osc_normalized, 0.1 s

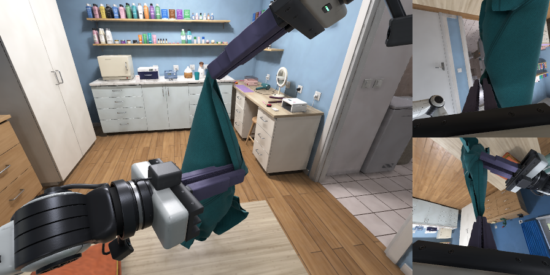R 479 -77 1358, 54 59 -60, -63 76 17, 2. L 432 -102 1181, 46 -87 -17, 88 47 1, 10. Base. Head -8 27. Camera 161 -13 1399, 88 -12 -45, -14 -99 0

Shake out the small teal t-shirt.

[0.000, 0.000, 0.000, 0.000, 0.000, 0.000, 0.99, 0.003, -0.003, -0.002, 0.000, 0.000, 0.000, 0.92, 0.000, 0.000, 0.000, 0.000, 0.000]
